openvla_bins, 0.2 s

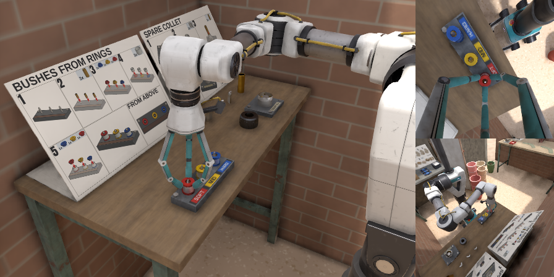R -46 96 814, 0 84 54, -3 53 -84, 26, tips 0 -19 199, 17 10 200, -17 10 200. Base. Camera 573, 0 -84 -54

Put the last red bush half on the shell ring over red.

128 129 129 128 128 128 17 128 128 128 128 128 128 128 128 128 128 128 128
